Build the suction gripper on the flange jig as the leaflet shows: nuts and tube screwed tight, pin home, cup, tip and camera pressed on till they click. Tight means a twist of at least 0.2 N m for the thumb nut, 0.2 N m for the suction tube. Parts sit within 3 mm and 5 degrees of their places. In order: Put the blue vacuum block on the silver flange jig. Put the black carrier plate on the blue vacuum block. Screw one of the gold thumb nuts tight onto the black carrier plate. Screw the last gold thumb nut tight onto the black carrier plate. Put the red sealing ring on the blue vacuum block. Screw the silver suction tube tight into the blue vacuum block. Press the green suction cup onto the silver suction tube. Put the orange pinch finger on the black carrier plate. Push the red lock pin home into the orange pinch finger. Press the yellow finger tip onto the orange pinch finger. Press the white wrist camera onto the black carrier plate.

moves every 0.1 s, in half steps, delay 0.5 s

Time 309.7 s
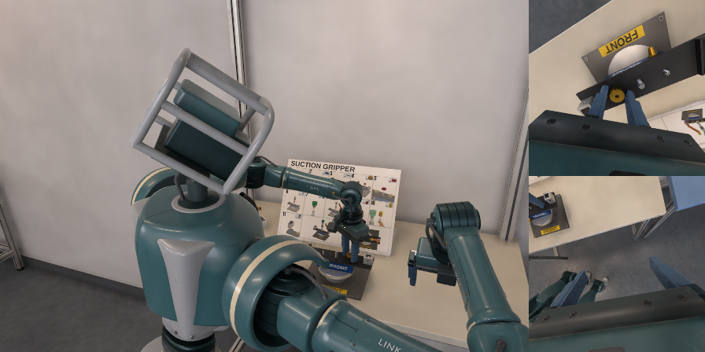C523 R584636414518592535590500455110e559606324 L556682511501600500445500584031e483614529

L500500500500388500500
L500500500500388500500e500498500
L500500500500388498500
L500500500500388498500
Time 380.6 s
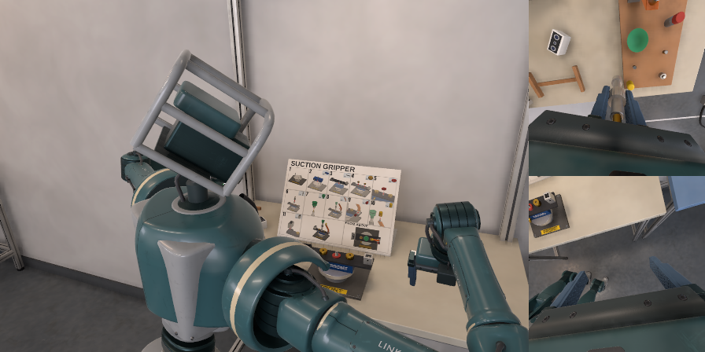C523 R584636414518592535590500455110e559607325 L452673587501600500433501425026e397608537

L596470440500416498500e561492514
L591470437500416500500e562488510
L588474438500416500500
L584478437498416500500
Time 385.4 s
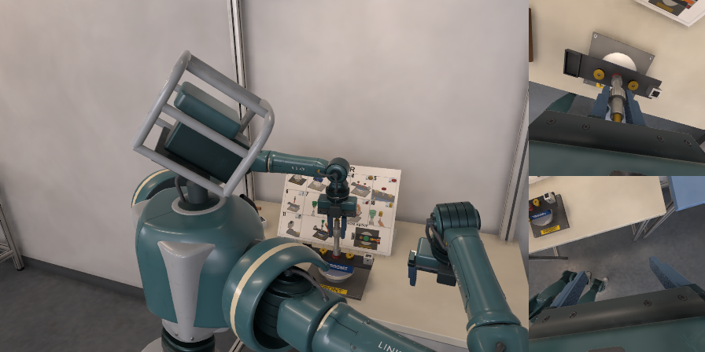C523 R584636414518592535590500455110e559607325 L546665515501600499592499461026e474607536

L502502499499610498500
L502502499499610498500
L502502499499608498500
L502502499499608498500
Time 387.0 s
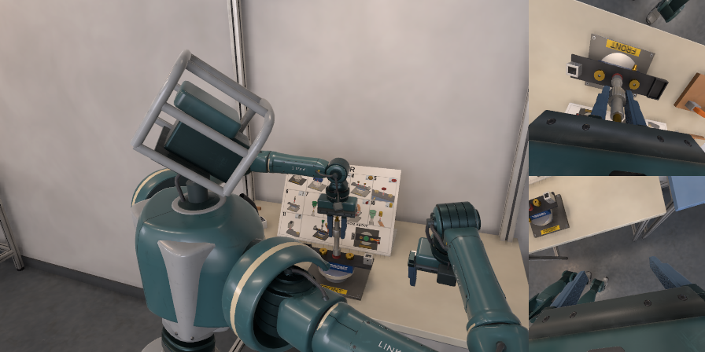C523 R584636414518592535590500455110e559607325 L546665516501600500411501545026e474607536

L500502498500564498500
L500502498500524500500
L500502500498504500500
hold
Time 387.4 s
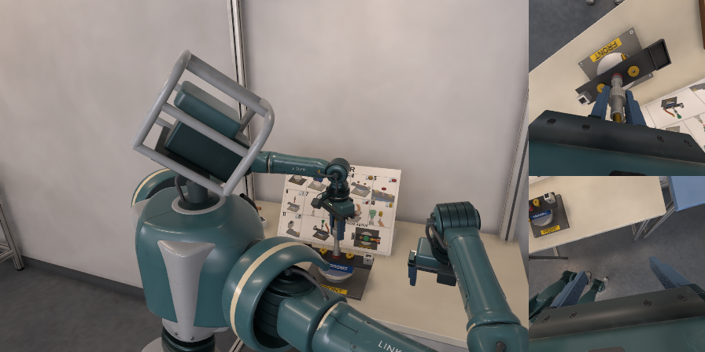C523 R584636414518592535590500455110e559607325 L546665516501600500470500595026e474607536

L500502500500500500500
L500502500500500500514
L500502500500500500507
hold
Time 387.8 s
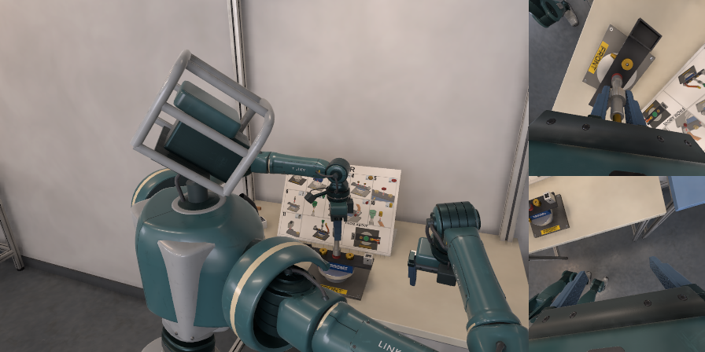C523 R584636414518592535590500455110e559607325 L546665516501600500509500600026e474608536

hold
L500500500498492500500
L500500500500454500500
L500500500500412500500e500492502
L500498500500392500500
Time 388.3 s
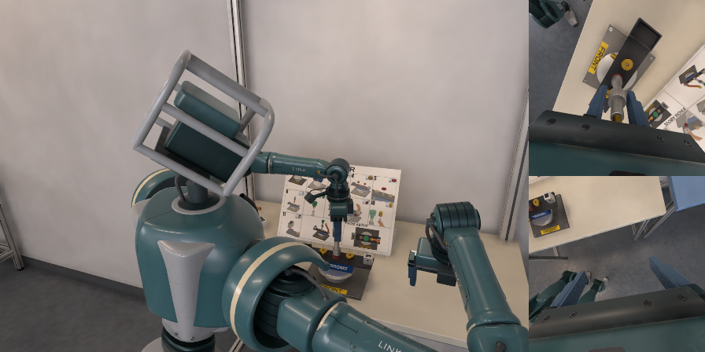C523 R584636414518592535590500455110e559607325 L546665516501600500509500600034e474608536

L500498500500388500500
L498500500500388500500
L500502500500388500500
L500500500498388500500
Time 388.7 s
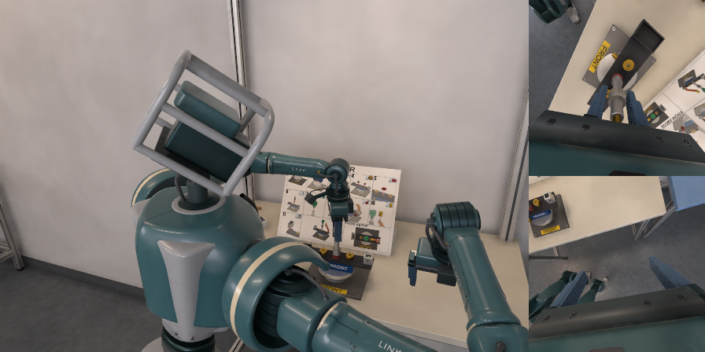C523 R584636414518592535590500455110e559607325 L546665516501600500496501600033e474608536

L500500500498388500500
L500500500500388502500
L500500500500388502500
L500500500500388500500
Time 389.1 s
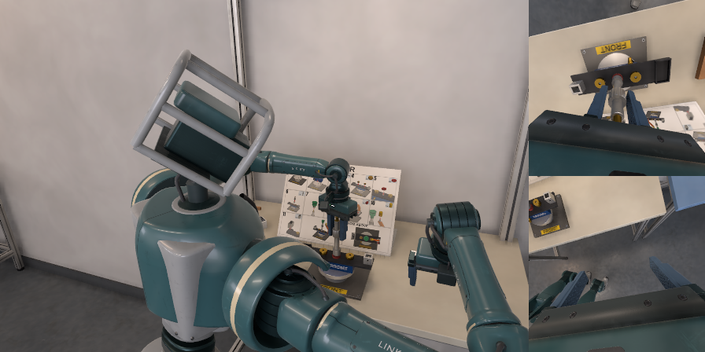C523 R584636414518592535590500455110e559607325 L546665516501600500425501566033e474607536

L500500500500388500500e497494503
L500500500500388500500
L500498500500388500500
L500500500500388500500
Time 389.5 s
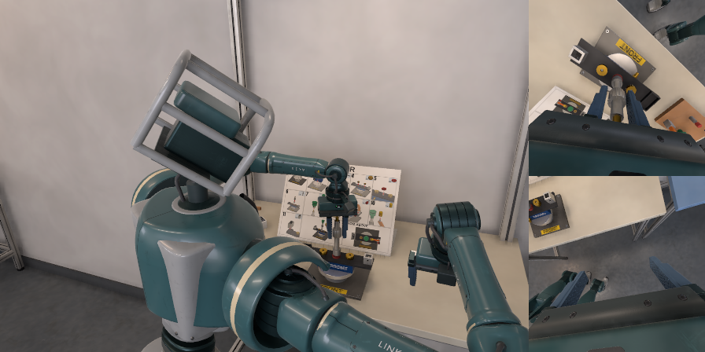C523 R584636414518592535590500455110e559607325 L546665516501600500401501490033e474607536

L500500500500388500500
L500500500500388500500
L500500500500388500500
L500500500500388500500e502494500
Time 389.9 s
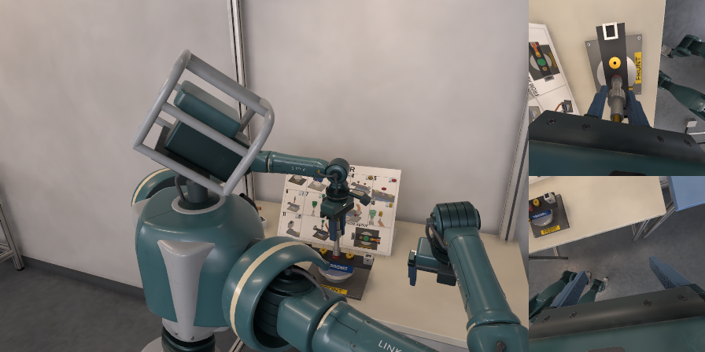C523 R584636414518592535590500455110e559607325 L546665516501600499440500420033e474607536

L500500500500388502500
L500500500500388500500
L500502500500388500500
L500500500500388500500
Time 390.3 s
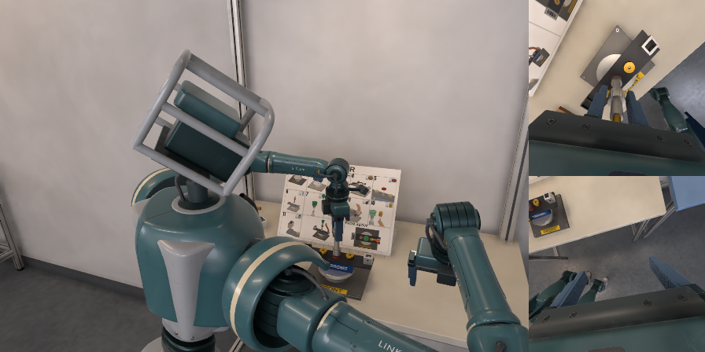C523 R584636414518592535590500455110e559607325 L546665516501600500517499402033e474607536

L500500500498388500500
Re500502500 L500500500498388500500e500494500
L500500500500386502500
L500498500500388502500
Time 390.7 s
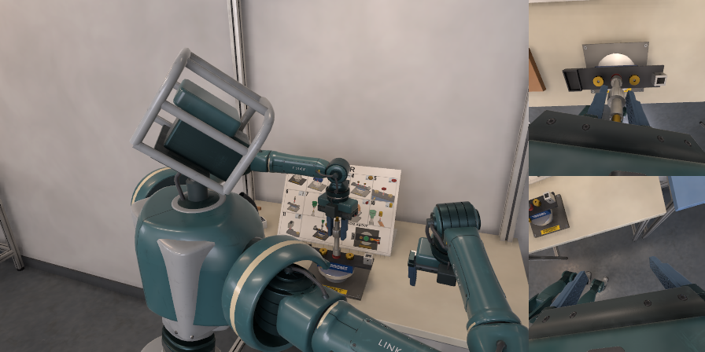C523 R584636414518592535590500455110e559607324 L546665516501600500584499446033e474606536

L500500500500396500500
L500500500500434500500
L500500500500474500500
hold
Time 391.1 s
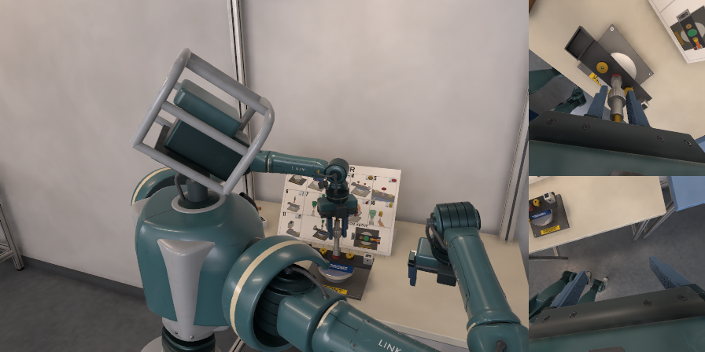C523 R584636414518592535590500455110e559607324 L546665516501600499597499525033e473606536

L500500500500500500467
hold
hold
hold
